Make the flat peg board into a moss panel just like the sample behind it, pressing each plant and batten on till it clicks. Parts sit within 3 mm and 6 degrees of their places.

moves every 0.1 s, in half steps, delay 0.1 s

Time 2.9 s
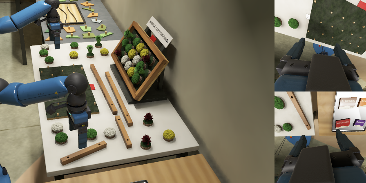C534 R461709483500600500544500410094e388675501 L405710669500600500544500410094e337674634

hold
B501500499
B505500498
R500500500 B510500496
B515501494
B519501491
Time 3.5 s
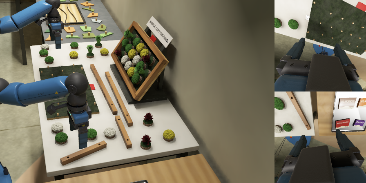C534 R463709483500600500543500410094e391675502 L408709669500600500543500410094e341674636

B523501490
L502500501 B526500488
B528500487
B530501486
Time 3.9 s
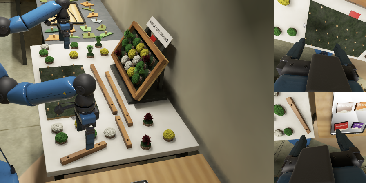C534 R470709483500600500540500408094e399675503 L422710670500600500540500408094e354674639

B532501486
B533501485
B533501485
B532501485
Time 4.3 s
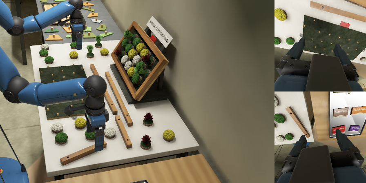C534 R479709481500600500536500407094e409675505 L440710671500600500536500407094e371674643

B530500486
B527500488
B525501489
B522501490
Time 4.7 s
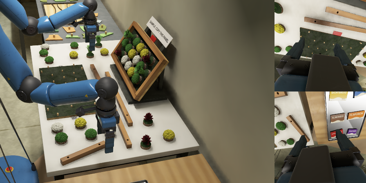C534 R488709480500600500532500405094e418675507 L456710671499600500532500405094e385674646

B517501492
B512500494
B508500496
B504500499
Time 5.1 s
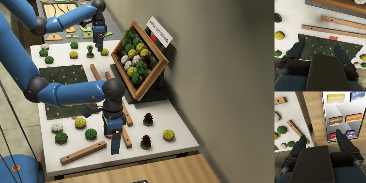C534 R493709479499600500530500405094e423675507 L465710671499600500530500405094e392674647

hold
hold
hold
hold
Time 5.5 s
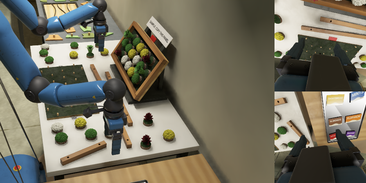C534 R493709479500600500530500405094e423675507 L465710670500600500530500405094e392674647

hold
hold
hold
hold
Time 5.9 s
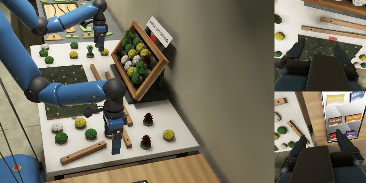C534 R493709479500600500530500405094e423675507 L465710670500600500530500405094e392674647

R483498517497494492460 L505498487502490494460
R465498534493488484460 L511496472502478490460
R451500549493484480460 L513496460500470494460
R443502559491482479500 L513498451499464497500
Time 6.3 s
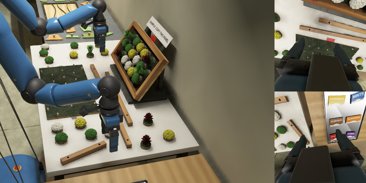C534 R488709484508600497536494407094e412682513 L467709666504600501540500409094e391675644

R434510564494482487500 L513500449498462499460
R430520565499480497500 L514502452498462499464
R429532562499480502460 L517500451498464499500
R432544559499480504471 L518500449496464500500
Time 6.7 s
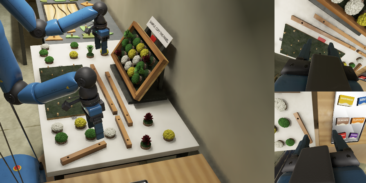C534 R473712498516599495548487413060e393689522 L470709656504600502565499424039e393675640

R441562552500482504500 L516500448496462500500
R454576542503488508500 L513498449497462501500
R472586528504494512500 L511498449497462501500
R489588513504498517500 L513500449497462501500
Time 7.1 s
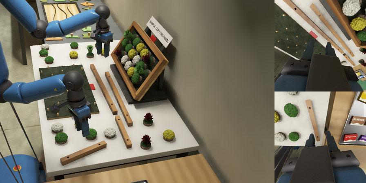C534 R461726508512599497558490419038e380691526 L474709645503600500584498445039e396674635

R494574504505498519500 L516504448499462502500
R496552500505500515500 L517506451499464502500
R498526499502500507500 L515510450499464502500
L513512451499462502500
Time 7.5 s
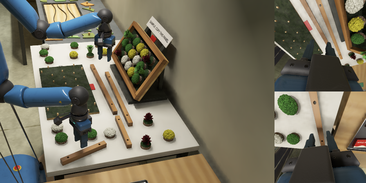C534 R460741509500600500559500419038e383691525 L477710634501600500596499472039e398672631

R497498501500500500500 L512514453499462502500
L514516454497462501500
L515522450498462499500
L516528448500462500500
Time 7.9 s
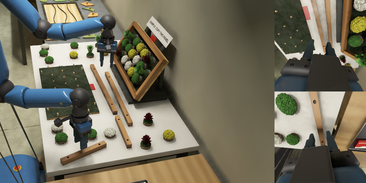C534 R460741509500600500559500419038e383691525 L480714623500600500600500501039e401669626

L517536446500462500500
L515548450500464500500
R500498500 L510572459500472500500
L505588470499482497500
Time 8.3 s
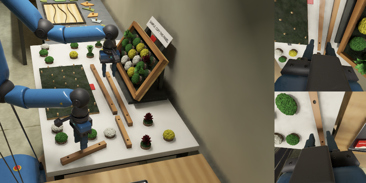C534 R460741509500600500559500419038e383691525 L483724612499600500596501528039e404666621

L501580486499490497500
L501556496
L502528501
hold
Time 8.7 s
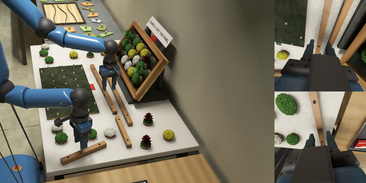C534 R460741509500600500559500419038e383691525 L484739609500600500594500535039e406664620

hold
hold
R510516508
R519532516500502500500 L500500500
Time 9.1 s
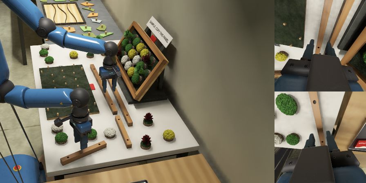C534 R460741509500600500559500419038e384691525 L484740609500600500594500534039e406664620

R514542514
R504546506
R498538499
R498528499500500500492
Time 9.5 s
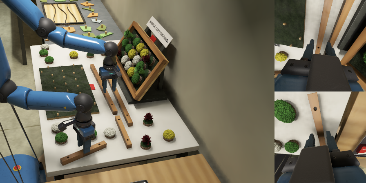C534 R463751512500600500558500419038e385691525 L484740609500600500594500534039e406664620

R498518499
R500510500
R500504500
hold
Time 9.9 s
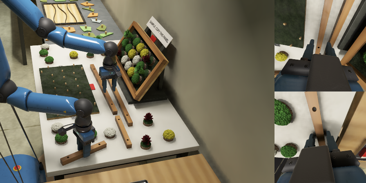C534 R463755511500600500558500419030e385691525 L484740609500600500594500534039e406664620

R500500500500500500479
hold
hold
hold
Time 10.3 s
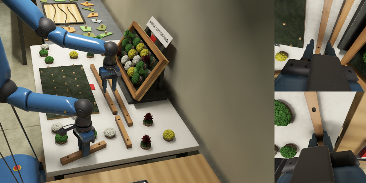C534 R463755511500600500558500419021e385691525 L484740609500600500594500534039e406664620

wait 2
R499468504
R495438513500502500500
R487430538500506500500
R476436562500508500500
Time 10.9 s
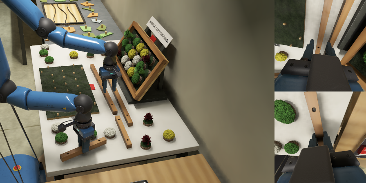C534 R462746514500600500557500418021e383691526 L484740609500600500594500534039e406664620

R470452576500510500500
R473470575502510501500
R482488547502506501500
R493498517
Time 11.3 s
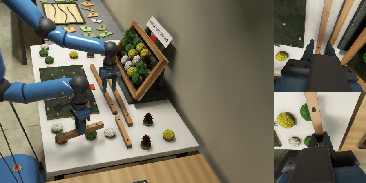C534 R457737529500600500552499414021e378691527 L484740609500600500594500534039e406664620

R499500502
hold
hold
hold
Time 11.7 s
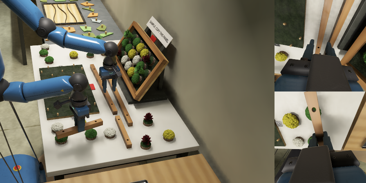C534 R456737529500600500551500414021e378691527 L484740609500600500594500534039e406664620

R491496529500504500500
R484492558500510500500
R477494581500512500500
R471498596502512501500
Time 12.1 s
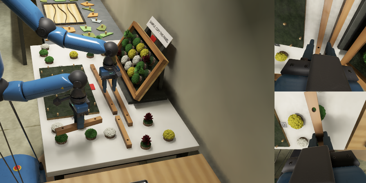C534 R454736538500600500547500412021e376691527 L484740609500600500594500534039e406664620

R468498604502514501500
R466496603502514501500
R467500601502514501500
R469506597502514501500
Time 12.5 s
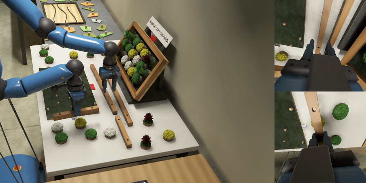C534 R447736560500600499538500407021e376691528 L484740609500600500594500534039e406664620

R473520582502512501500
R479534560502510501500
R488536532
R496528509
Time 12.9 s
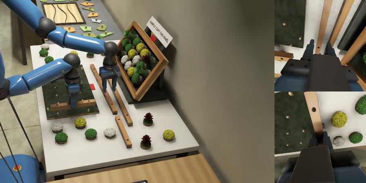C534 R442741576499600500530500405021e378691529 L484740609500600500594500534039e406664620

R500516500
hold
hold
hold
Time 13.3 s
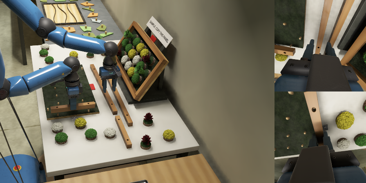C534 R442744576499600500530501405021e377691529 L484740609500600500594500534039e406664620

R499504504
R500510506
R503512503
R502510501
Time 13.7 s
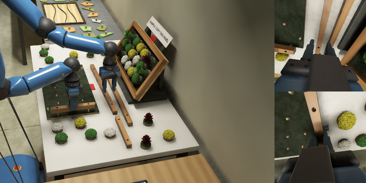C534 R442746577499600500530500405021e378691530 L484740609500600500594500534039e406664620

R502510501
R500510500
R502508501
R503504499
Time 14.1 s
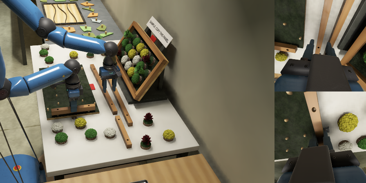C534 R442748577499600500530500405021e378691530 L484740609500600500594500534039e406664620

R501506498
R500506500
R499508502
R500504504
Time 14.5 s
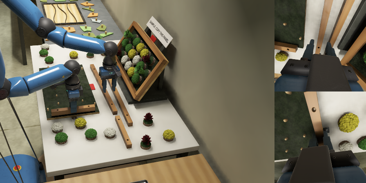C534 R442750577499600500530500405021e378691530 L484740609500600500594500534039e406664620

R501500503
R502498501501500498500
hold
hold
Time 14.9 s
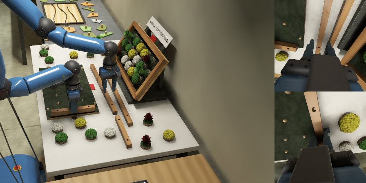C534 R442750577499600500530500405021e378691530 L484740609500600500594500534039e406664620

hold
L489500528
L479502559
L470504583
L467506596
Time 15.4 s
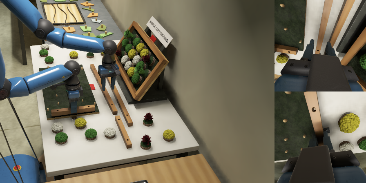C534 R442750577499600500530500405021e378691530 L481740617500600500594500534039e400670626

L470518600
R502500501 L475530591
R502504501 L484546564
R500510500 L491558535501502503500
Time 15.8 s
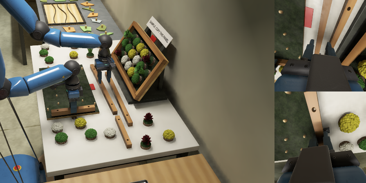C534 R442750577499600500530500405021e378691530 L475745638500600499594500534039e395674633

R502516501 L497550514
R502516501 L499536502501500498491
R502512501 L501524498
R501514503 L500514500500500500500
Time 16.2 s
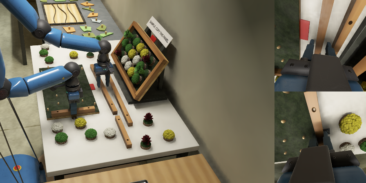C534 R442752577500600500530500405021e378691530 L474755640500600500594500534039e397673634

hold
L504504501
L504502501500500500479
hold
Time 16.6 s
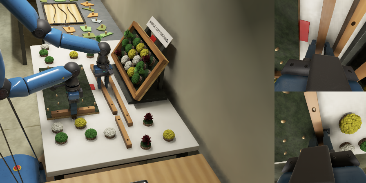C534 R442752577500600500530500405021e378691530 L473756640500600500594500533023e398672634

hold
L502500501
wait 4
L506500502
hold
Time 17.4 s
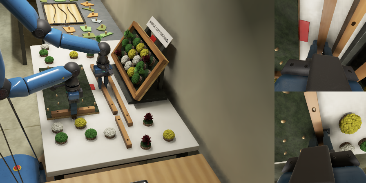C534 R442752577500600500530500405021e378691530 L474756640500600500594500533022e398672634

hold
hold
R503510503500500500515 L496470500
R501506503500500500510 L486440499
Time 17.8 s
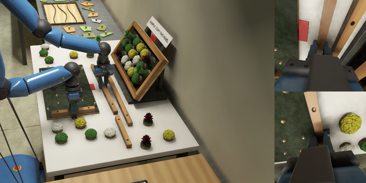C534 R442752577500600500530500405021e378691530 L473753640500600500594500533022e396673634

L460432493
L435436485
L419448481499502502500
L422464480
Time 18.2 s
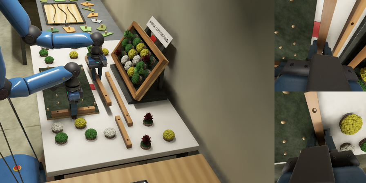C534 R442753578500600500530500405031e378691530 L461740638501600500594500533022e380683632

R500498500 L450482485
L483494493
hold
L502500501
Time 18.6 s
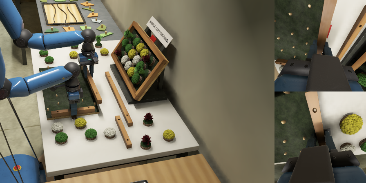C534 R442752578500600500530500405031e378691530 L455737636500600499595500533022e375685632

hold
hold
L496498499
L494498498
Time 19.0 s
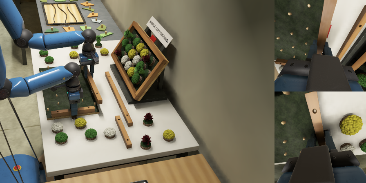C534 R442752578500600500530500405031e378691530 L455738636500600499595501533022e375685632

L496498499
hold
hold
R501476496500502500500
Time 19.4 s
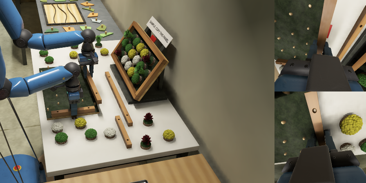C534 R442752578500600500530500405031e378691530 L454737636500600499595501533022e374685632

R501454487500504500540 L496498500
R493454458500514500540 L472494495
R484466430500522500540 L444492489
R485482412500528500540 L419492481500502500500
